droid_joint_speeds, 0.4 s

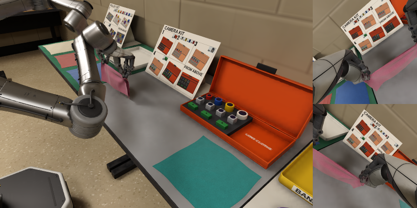R joints 54 39 -44 118 38 -98 62, 652 -116 153, 0 -1 -100, 100 10 0, 0, tips 18 47 134, 27 55 136, 7 53 134, -11 47 60. L joints 89 50 -79 103 -119 77 -98, 632 85 152, 0 0 -100, -100 -9 0, 0, tips 17 -43 135, 25 -56 136, 7 -53 135, -11 -46 60. Torso joints 622. Base. Camera 306 -941 585, 44 70 -56, 85 -53 0

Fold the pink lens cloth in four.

[0.00, 0.00, -0.01, -0.01, -0.01, 0.01, 0.00, 1.00, 0.000, 0.000, 0.000, 0.000, 0.000, 0.000, 0.000, 0.000, 0.000, 0.000, 0.000, 0.000, -0.01, 0.00, 0.00, -0.01, -0.01, -0.01, -0.01, 1.00, 0.000, 0.000, 0.000, 0.000, 0.000, 0.000, 0.000, 0.000, 0.000, 0.000, 0.000, 0.000, 0.000, 0.000, 0.000, 0.000]
